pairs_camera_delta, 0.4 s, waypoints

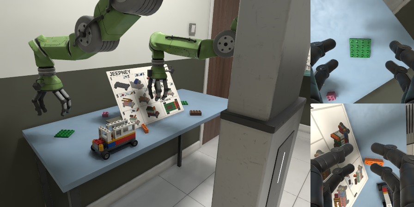R 11 -33 968, -1 95 30, 50 27 -83, 26, tips 19 -21 146, 18 21 146, -18 21 147, -18 -21 146. L -418 32 815, 0 95 31, -100 -2 5, 80, tips 18 48 147, 18 -47 147, -18 -48 147, -18 48 147. Base. Camera 413, 0 -95 -31

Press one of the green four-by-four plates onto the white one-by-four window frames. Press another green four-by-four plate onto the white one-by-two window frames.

R: position x=+90 y=-26 z=+88 rotation rx=+0.5 ry=+11.5 rz=+3.0 grip=+1 thumb thumb_x=+0 thumb_y=+1 thumb_z=+0 index index_x=+0 index_y=+0 index_z=+0 middle middle_x=+0 middle_y=+0 middle_z=+0 ring ring_x=+0 ring_y=+0 ring_z=+0 | L: position x=+5 y=-3 z=+38 rotation rx=+0.1 ry=+0.0 rz=+0.0 grip=+1 thumb thumb_x=+0 thumb_y=+0 thumb_z=+0 index index_x=+0 index_y=+0 index_z=+0 middle middle_x=+0 middle_y=+0 middle_z=+0 ring ring_x=+0 ring_y=-1 ring_z=+0 | base forward=+0 left=+0 turn_left=+0.0
